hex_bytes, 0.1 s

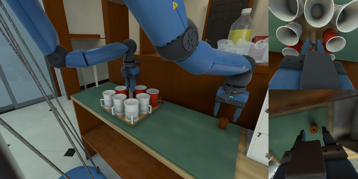R 397 314 449, 9 99 10, 74 0 -67, 59. L -25 257 634, 0 100 0, -74 0 68, 25. Base. Camera 393, -1 38 92, 100 2 0

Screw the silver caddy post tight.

8008008008008008005E07FF7FA8018008018B3934800800800
